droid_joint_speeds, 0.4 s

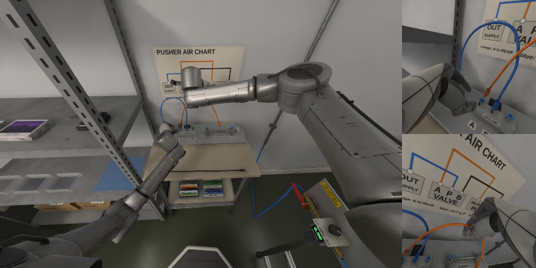R joints 95 24 -93 82 46 -78 111, 796 50 299, 28 1 -96, 91 -33 26, 0, tips 18 45 135, 19 56 136, 7 48 68, -11 47 60. L joints 22 13 -24 92 -27 -60 106, 753 200 110, 67 -31 -68, -57 -80 -18, 15, tips 15 -29 134, 17 -72 136, 7 -47 80, -11 -43 71. Torso joints 817. Base. Head 3 44. Camera 139 5 669, 71 4 -70, 5 -100 0

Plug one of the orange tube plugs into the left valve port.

[0.00, 0.04, 0.01, 0.04, -0.02, 0.07, -0.06, 1.00, 0.000, 0.000, 0.000, 0.000, 0.000, 0.000, 0.000, 0.000, 0.000, 0.000, 0.000, 0.000, 0.00, 0.00, 0.00, 0.00, 0.00, 0.00, 0.00, 0.86, 0.000, 0.000, 0.000, 0.000, 0.000, 0.000, 0.000, 0.000, 0.000, 0.000, 0.000, 0.000, 0.000, 0.000, 0.000, 0.000, 0.00, 0.00]
